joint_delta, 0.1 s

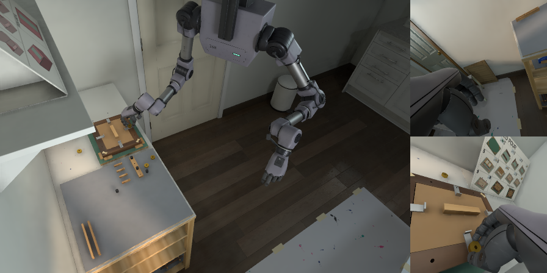R joints -11 7 93 -31 -73 81, 359 -417 63, 0 -3 -100, 31 -95 3, 20, tips 16 28 125, 22 63 126, 5 63 125, -12 43 56, -28 40 51. L joints -20 42 122 25 -59 24, 401 402 202, 0 -1 -100, -100 1 0, 34, tips 15 -23 124, 23 -71 125, 5 -71 125, -11 -40 66, -27 -38 60. Torso joints 709. Base. Camera 1126 389 1142, -63 -26 -73, -46 88 8

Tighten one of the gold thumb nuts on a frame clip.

R423559562604669281502t499499500i500500500m500501501r500500500l500499501 L500499500499500500501t500500500i500500500m500500499r500500500l500500499 B500500500
